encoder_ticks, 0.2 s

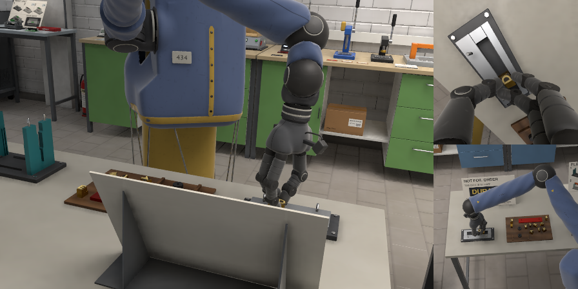R joints 118 4 -126 86 -65 28 -124, 830 43 933, 2 -11 -99, 38 -92 11, 2, tips 0 -18 177, 15 20 180, -15 -6 164. Torso joints 604. Base. Camera 1599 -322 1358, -90 26 -35, 26 97 4
3391,2096,617,3027,1306,2361,634,2,0,-18,177,15,20,180,-15,-6,164,604,0,0,2048

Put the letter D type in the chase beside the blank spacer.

3390,2100,617,3034,1308,2354,638,0,0,-11,174,15,13,178,-15,-7,164,604,0,0,2048
